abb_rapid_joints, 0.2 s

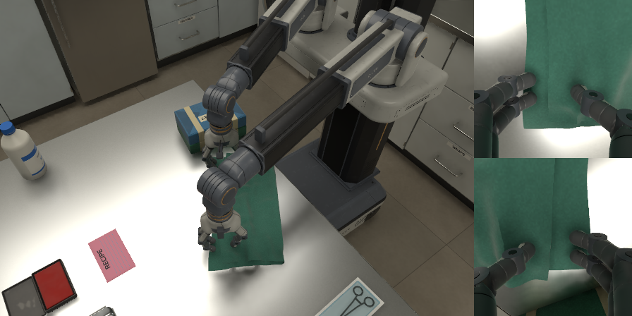R joints -27 88 178 0 -88 60, 583 102 897, 0 1 -100, 84 -55 -1, 36, tips 0 -27 146, 12 25 147, -12 26 147. L joints 12 88 275 0 -89 -45, 726 319 898, -1 0 -100, -84 54 1, 35, tips 0 27 145, 12 -26 146, -12 -25 146. Torso joints 655. Camera 963 734 1810, -36 -53 -77, -82 57 0
T_ROB_R: MoveAbsJ [-26.8,87.8,178.2,0.5,-87.9,60.2], vmax, fine, tool0;
T_ROB_R: g_MoveTo 35.8;
T_ROB_R: Set_thumb [0.0,-27.5,145.5];
T_ROB_R: Set_index [11.5,25.1,146.6];
T_ROB_R: Set_middle [-11.5,25.8,146.6];
T_ROB_L: MoveAbsJ [12.3,88.2,274.8,-0.3,-88.7,-45.2], vmax, fine, tool0;
T_ROB_L: g_MoveTo 35.4;
T_ROB_L: Set_thumb [0.0,27.2,145.3];
T_ROB_L: Set_index [11.5,-25.6,146.4];
T_ROB_L: Set_middle [-11.5,-24.9,146.4];
Set_torso [655.0];

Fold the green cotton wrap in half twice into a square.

T_ROB_R: MoveAbsJ [-27.0,87.7,176.9,0.5,-87.8,60.4], vmax, fine, tool0;
T_ROB_R: g_MoveTo 44.6;
T_ROB_R: Set_thumb [0.0,-30.3,145.5];
T_ROB_R: Set_index [11.5,32.2,146.7];
T_ROB_R: Set_middle [-11.5,32.7,146.6];
T_ROB_L: MoveAbsJ [12.4,88.0,273.5,-0.4,-88.8,-45.3], vmax, fine, tool0;
T_ROB_L: g_MoveTo 43.9;
T_ROB_L: Set_thumb [0.0,29.0,144.7];
T_ROB_L: Set_index [11.5,-32.6,147.0];
T_ROB_L: Set_middle [-11.5,-31.9,147.0];
